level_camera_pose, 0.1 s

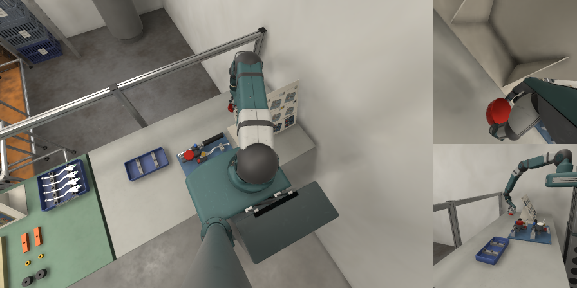R 103 930 630, -31 95 7, 41 20 -89, 32, tips 15 14 124, 15 79 125, 6 44 63. Base. Head -25 68. Camera 1002, 0 93 37, 100 0 0
R526733408469595507541520411032t500500500i500500500m500500500 B500500500 E500500

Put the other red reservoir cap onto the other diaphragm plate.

R525730408456590494557523421017t501513498i501486498
